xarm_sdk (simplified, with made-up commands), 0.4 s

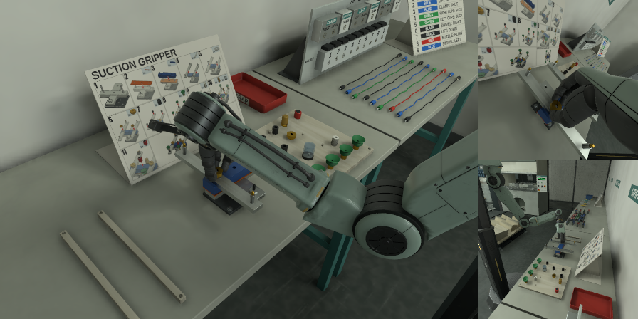R 387 -485 105, -1 -5 -100, -68 -73 5, 20, tips 19 36 148, 31 75 150, 8 75 149, -13 51 67. Base. Camera 611 142 669, -32 -71 -62, -93 36 6
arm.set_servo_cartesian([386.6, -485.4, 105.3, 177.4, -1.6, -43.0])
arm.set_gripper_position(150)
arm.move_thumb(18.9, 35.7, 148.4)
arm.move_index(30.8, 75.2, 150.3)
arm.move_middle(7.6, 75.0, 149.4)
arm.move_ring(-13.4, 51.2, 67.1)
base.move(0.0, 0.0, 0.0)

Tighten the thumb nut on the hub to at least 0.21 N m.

arm.set_servo_cartesian([387.1, -486.2, 106.1, 177.1, -1.1, -50.0])
arm.set_gripper_position(177)
arm.move_thumb(19.4, 33.4, 148.6)
arm.move_index(30.9, 76.2, 150.3)
arm.move_middle(7.6, 77.0, 149.7)
arm.move_ring(-13.4, 51.2, 67.0)
